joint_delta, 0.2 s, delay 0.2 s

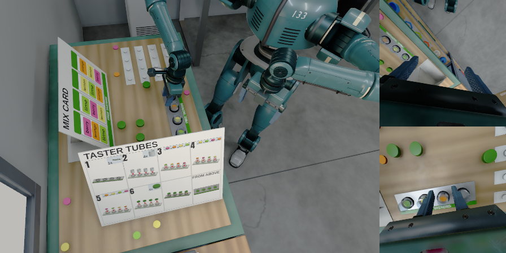R joints 96 41 -115 107 -105 71 106, 464 -195 86, 18 -12 -98, -57 -82 0, 41. L joints 115 39 -103 113 -71 86 -109, 396 129 265, 0 0 -100, 0 100 0, 110. Torso joints 429. Base. Camera 936 207 945, -44 -25 -86, -63 78 9

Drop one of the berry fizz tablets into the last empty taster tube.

R535677459539520474352500 L501500500500501501500500 B500500500
